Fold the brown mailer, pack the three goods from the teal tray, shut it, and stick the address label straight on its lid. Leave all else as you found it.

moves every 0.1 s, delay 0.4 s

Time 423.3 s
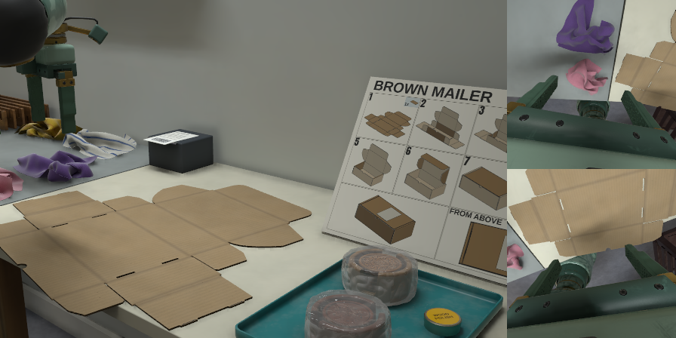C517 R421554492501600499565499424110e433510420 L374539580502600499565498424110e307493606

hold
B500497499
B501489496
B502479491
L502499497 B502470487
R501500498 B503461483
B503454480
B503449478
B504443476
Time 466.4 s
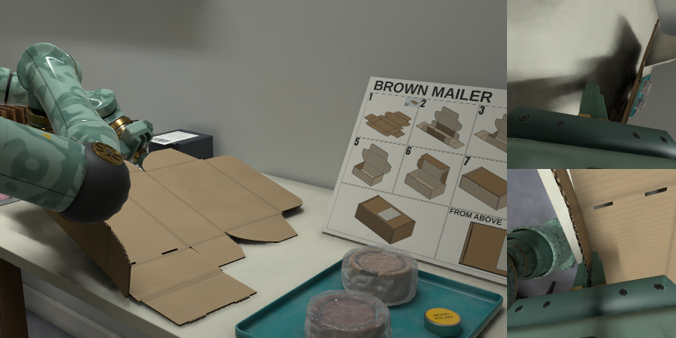C517 R417585486486597517574499568003e455555415 L455603562566565462545425451000e355544557

hold
hold
R499504500499500500500e496504503
R498508501498500498500
R497512503496500496500
R497514503495500496500
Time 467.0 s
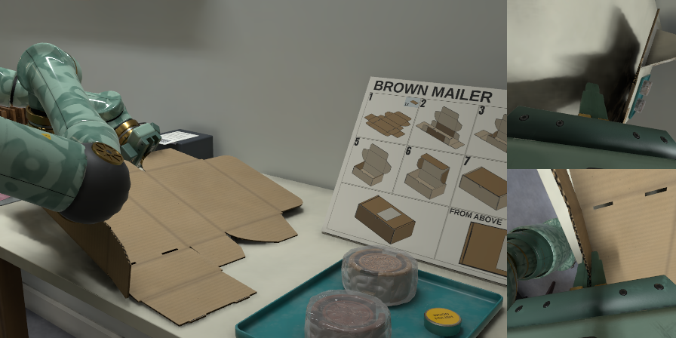C517 R417585486486597517574499568003e455555415 L458603559566565462545425451000e356544557

R497516502495500495500
R497517501495500494500
R497515501495499495500
R498513502495499496500
R498510501496499497500
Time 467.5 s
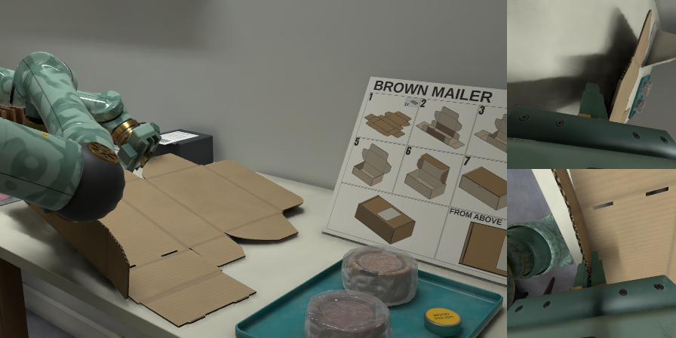C517 R416591488491599511574499567003e451555420 L458603559566565462545425451000e356544557

R499507500497499498500
R499504500
hold
hold
R497500497499498500535
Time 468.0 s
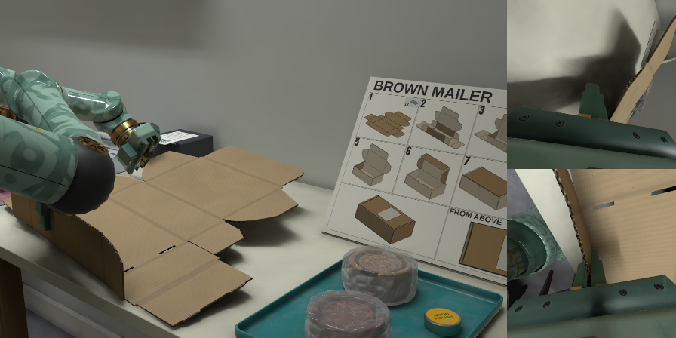C517 R415598489499600503574499567003e448555424 L458603559566565462545425451000e356544557

R494500495499498501540e498503499
R491500492498498502540
R490499491498499503540
R491501493498500502540
R494505495498500501536
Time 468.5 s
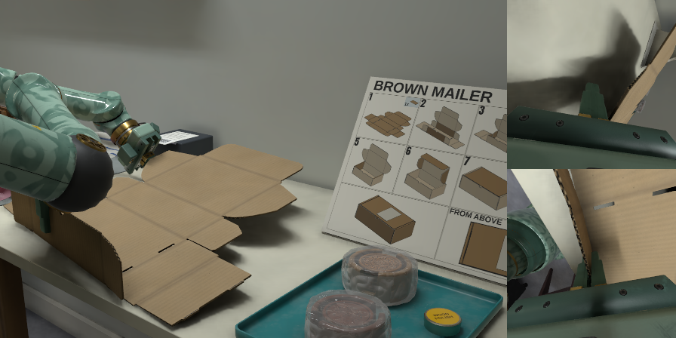C517 R415599488501600501574499567004e448555425 L458603559566565462545425451000e356544557

R497509497499500501500
R500511498
R501511499
R501510500
R500509499
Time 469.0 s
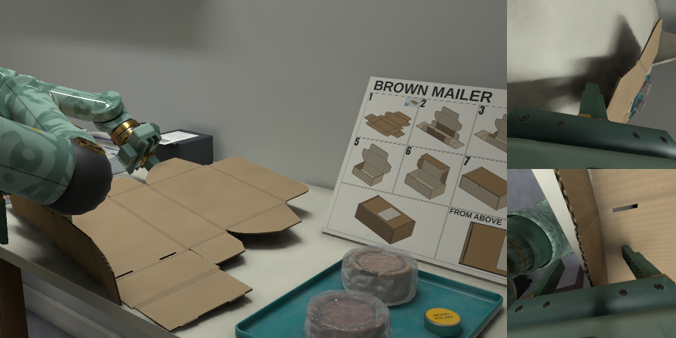C517 R411600485497600497573504568110e447556424 L458603559566565462545425451000e356544557

R499508499
R499507499
R499507499
hold
hold
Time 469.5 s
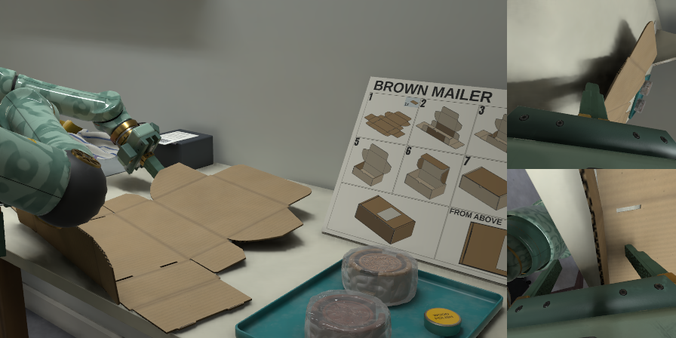C517 R411604485498600499573502568109e446559422 L458603559566565462545425451000e356544557

L501498499499500499500
L501496499497501498500
L501495499496502497500
L501493499495502496500
L501492498494501495500
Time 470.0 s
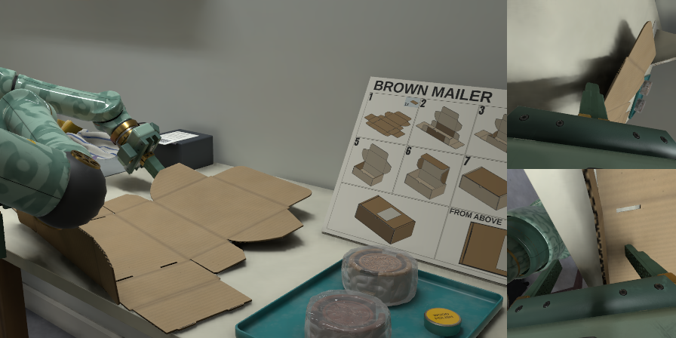C517 R411605485499600499574501568109e446559422 L458603559566564462545425451000e356544557

L501491498494502495500
L501492499495502495500
L502492499495502496500
L503492499494502496500e504509495
L502492499494502495500
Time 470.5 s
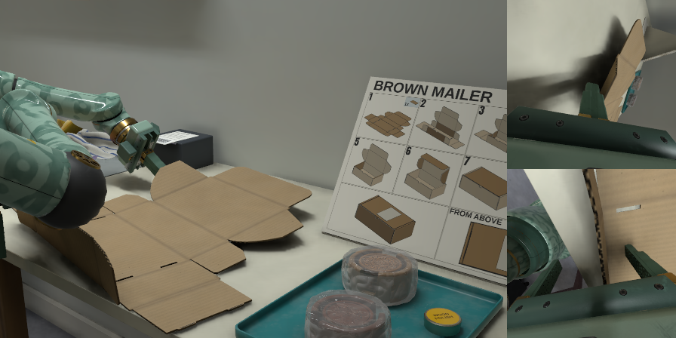C517 R411605485499600499574501568109e446559422 L458600558569557455539419456000e356546556

L502491497494502496500
L502489495494502496500
L501487494494502496500e499507497
L500486493494502496500
L500487492494502496500
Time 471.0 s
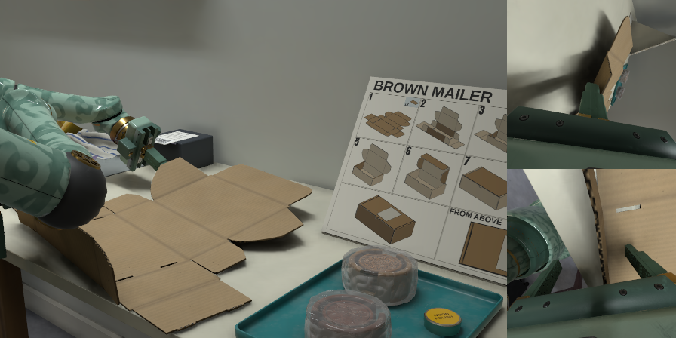C517 R411605485499600500574501568109e446559422 L459596557571546447530412464000e357550554

L500486491493502496500e498506497
L499486490493502496500
L498487490494503496500e498509495
L496487490494504497500
L495487488495505498500e499508496
